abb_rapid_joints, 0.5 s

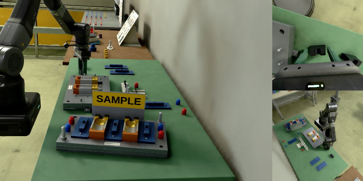R joints -64 47 85 0 47 -137, 343 437 891, 0 0 -100, -36 93 0, 68. Torso joints 487. Base. Camera 423 -1146 1412, 13 92 -37, 99 -12 6
MoveAbsJ [-64.2,47.4,85.1,0.0,47.4,-136.7], vmax, fine, tool0;
g_MoveTo 67.8;
Set_torso [487.3];
Set_base [0.0,0.0,0.0];

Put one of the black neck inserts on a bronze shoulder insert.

MoveAbsJ [-64.2,47.3,85.1,0.0,47.6,-136.7], vmax, fine, tool0;
g_MoveTo 27.8;
Set_base [-0.1,0.0,0.0];
